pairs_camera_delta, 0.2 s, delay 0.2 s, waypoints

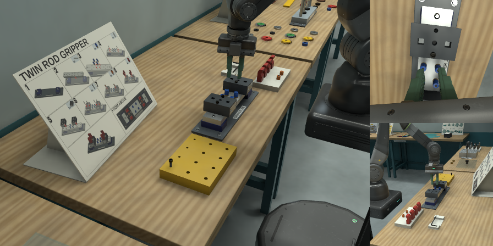R 157 -156 1179, -1 85 53, 96 15 -22, 22. Base. Camera 616, 1 -85 -53

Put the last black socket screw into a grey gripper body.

position x=-54 y=+42 z=-93 rotation rx=+0.9 ry=-39.9 rz=-24.7 | base forward=+0 left=+1 turn_left=+0.0
